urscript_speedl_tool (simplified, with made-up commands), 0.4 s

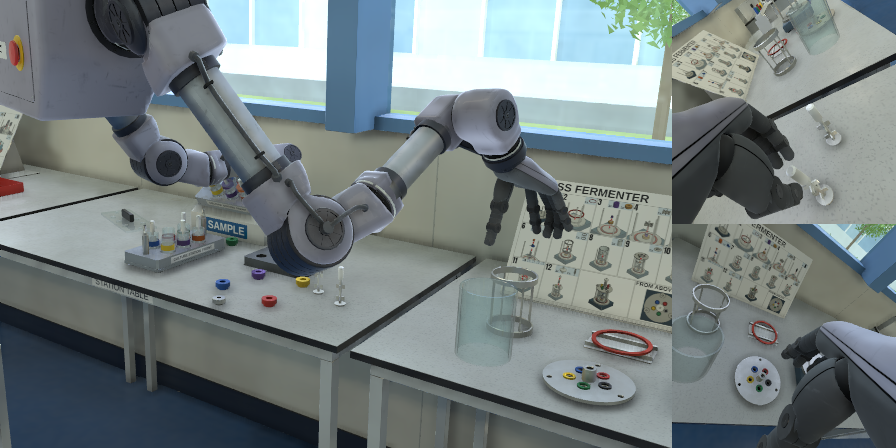R 299 322 1116, 0 100 0, 84 0 54, 96, tips 15 -12 123, 26 105 124, 5 106 125, -16 106 122, -40 102 103. L -24 530 1619, 8 100 -3, -96 8 25, 24, tips 15 -27 124, 22 -67 125, 5 -66 125, -11 -40 66, -27 -38 59. Base. Camera 1425, 1 27 96, 100 -3 0

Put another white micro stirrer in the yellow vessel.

right: speedl(in_tool([0.000, 0.000, 0.000, 0.00, 0.00, 0.00]), a=5)
right: rq_move(0)
right: set_thumb([0.000, 0.000, 0.000])
right: set_index([0.000, 0.000, 0.000])
right: set_middle([0.000, 0.000, 0.000])
right: set_ring([0.000, 0.000, 0.000])
right: set_little([0.000, 0.000, 0.000])
left: speedl(in_tool([0.000, 0.001, 0.018, 0.00, 0.00, 0.00]), a=5)
left: rq_move(191)
left: set_thumb([0.000, 0.000, 0.000])
left: set_index([0.000, 0.000, 0.000])
left: set_middle([0.000, 0.000, 0.000])
left: set_ring([0.000, 0.000, 0.000])
left: set_little([0.000, 0.000, 0.000])
set_base([0.000, 0.000, 0.000])
